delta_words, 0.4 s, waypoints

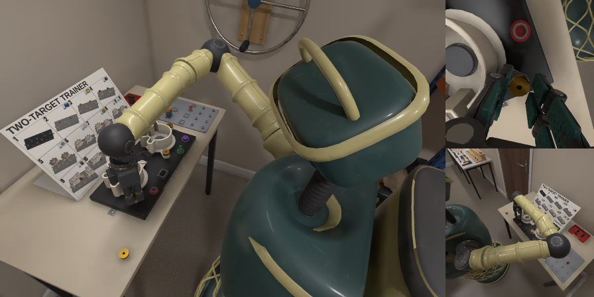R -227 657 430, 0 100 0, 52 0 -85, 30. Base. Camera 737, 7 70 71, 100 -9 0

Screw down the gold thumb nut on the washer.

R down 2 ccw 10 B500500500
